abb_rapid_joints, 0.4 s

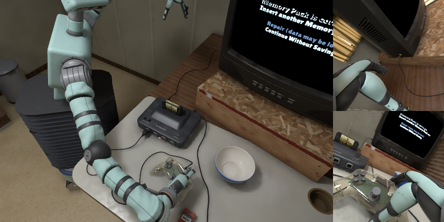R joints 22 63 44 46 145 -118 -23, 447 -623 41, 24 50 -83, 84 32 43, 81, tips 13 -10 103, 18 89 104, 3 90 105. L joints 147 41 -83 80 128 -107 105, 560 -28 371, 0 0 -100, -100 0 0, 81, tips 13 10 103, 18 -89 104, 3 -89 105. Torso joints 103. Camera 318 -981 806, 14 67 -73, 98 -21 0
T_ROB_R: MoveAbsJ [21.5,63.0,44.1,45.6,144.8,-117.9,-23.2], vmax, fine, tool0;
T_ROB_R: g_MoveTo 80.6;
T_ROB_R: Set_thumb [12.7,-10.4,103.3];
T_ROB_R: Set_index [17.8,89.2,104.2];
T_ROB_R: Set_middle [3.4,89.6,105.2];
T_ROB_L: MoveAbsJ [147.1,40.7,-83.3,79.7,128.1,-107.5,105.1], vmax, fine, tool0;
T_ROB_L: g_MoveTo 80.6;
T_ROB_L: Set_thumb [12.7,10.3,103.3];
T_ROB_L: Set_index [17.8,-89.0,104.3];
T_ROB_L: Set_middle [3.4,-89.5,105.3];
Set_torso [103.3];

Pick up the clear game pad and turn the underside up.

T_ROB_R: MoveAbsJ [21.6,63.0,44.1,45.5,144.8,-118.0,-23.3], vmax, fine, tool0;
T_ROB_R: g_MoveTo 68.8;
T_ROB_R: Set_thumb [12.8,2.5,104.2];
T_ROB_R: Set_index [17.8,88.3,104.1];
T_ROB_R: Set_middle [3.4,76.0,105.2];
T_ROB_L: MoveAbsJ [147.1,40.6,-83.3,79.7,128.1,-107.4,105.1], vmax, fine, tool0;
